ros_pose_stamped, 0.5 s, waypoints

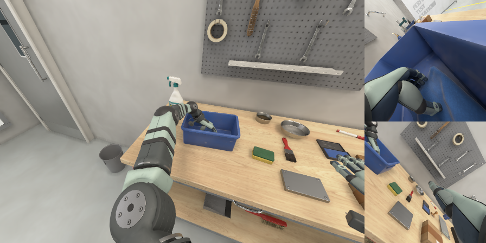R 520 62 243, 27 21 -94, 73 60 34, 25, tips 46 87 63, 23 121 81, 4 128 86, -15 123 80. L 485 561 18, -5 -14 -99, -86 51 -2, 57, tips 13 -4 104, 18 -73 105, 4 -73 105, -11 -74 102. Camera 91 80 584, 35 72 -60, 90 -43 0
right_pose: {position: {x: 0.5198, y: 0.0623, z: 0.2426}, orientation: {x: 0.420, y: 0.891, z: 0.155, w: 0.077}}
right_gripper: {position: 0.0249}
right_thumb: {thumb_x: 0.0460, thumb_y: 0.0871, thumb_z: 0.0629}
right_index: {index_x: 0.0226, index_y: 0.1208, index_z: 0.0814}
right_middle: {middle_x: 0.0036, middle_y: 0.1283, middle_z: 0.0862}
right_ring: {ring_x: -0.0153, ring_y: 0.1232, ring_z: 0.0804}
left_pose: {position: {x: 0.4849, y: 0.5609, z: 0.0185}, orientation: {x: 0.493, y: -0.867, z: 0.046, w: 0.057}}
left_gripper: {position: 0.0566}
left_thumb: {thumb_x: 0.0129, thumb_y: -0.0038, thumb_z: 0.1044}
left_index: {index_x: 0.0178, index_y: -0.0731, index_z: 0.1050}
left_middle: {middle_x: 0.0035, middle_y: -0.0729, middle_z: 0.1049}
left_ring: {ring_x: -0.0110, ring_y: -0.0738, ring_z: 0.1024}

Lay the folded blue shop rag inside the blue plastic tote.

right_pose: {position: {x: 0.5206, y: 0.0625, z: 0.2423}, orientation: {x: 0.420, y: 0.891, z: 0.155, w: 0.077}}
right_gripper: {position: 0.0247}
right_thumb: {thumb_x: 0.0467, thumb_y: 0.0874, thumb_z: 0.0621}
right_index: {index_x: 0.0225, index_y: 0.1210, index_z: 0.0816}
right_middle: {middle_x: 0.0035, middle_y: 0.1276, middle_z: 0.0869}
right_ring: {ring_x: -0.0154, ring_y: 0.1226, ring_z: 0.0812}
left_pose: {position: {x: 0.5149, y: 0.5374, z: 0.0171}, orientation: {x: 0.459, y: -0.885, z: 0.044, w: 0.062}}
left_gripper: {position: 0.0550}
left_thumb: {thumb_x: 0.0124, thumb_y: -0.0069, thumb_z: 0.1044}
left_index: {index_x: 0.0177, index_y: -0.0733, index_z: 0.1050}
left_middle: {middle_x: 0.0035, middle_y: -0.0746, middle_z: 0.1059}
left_ring: {ring_x: -0.0109, ring_y: -0.0740, ring_z: 0.1024}
